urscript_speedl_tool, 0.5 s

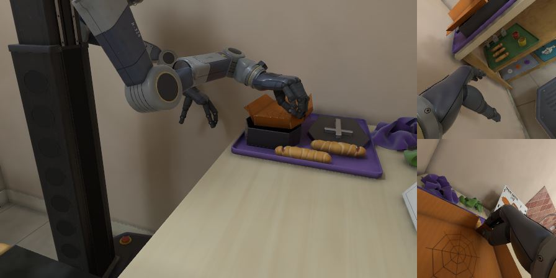R 236 222 725, 42 84 -34, 65 -54 -53, 0, tips 16 44 121, 20 55 125, 4 55 124, -12 58 121, -27 58 109. L -35 340 989, 0 100 0, -96 0 27, 96, tips 15 12 123, 21 -106 124, 4 -106 125, -13 -107 122, -28 -104 102. Base. Camera 1102, 1 38 93, 100 -2 0

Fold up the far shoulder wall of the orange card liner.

speedl(in_tool([0.001, -0.009, -0.001, -0.35, 0.00, 0.00]), a=5) # right
rq_move(255) # right
set_thumb([0.001, 0.002, 0.001]) # right
set_index([0.001, -0.004, -0.001]) # right
set_middle([0.001, -0.003, 0.000]) # right
set_ring([0.000, -0.006, -0.002]) # right
set_little([0.000, 0.000, 0.000]) # right
speedl(in_tool([0.000, 0.000, 0.000, 0.00, 0.00, 0.00]), a=5) # left
rq_move(0) # left
set_thumb([0.000, 0.000, 0.000]) # left
set_index([0.000, 0.000, 0.000]) # left
set_middle([0.000, 0.000, 0.000]) # left
set_ring([0.000, 0.000, 0.000]) # left
set_little([0.000, 0.000, 0.000]) # left
set_base([0.000, 0.000, 0.000])
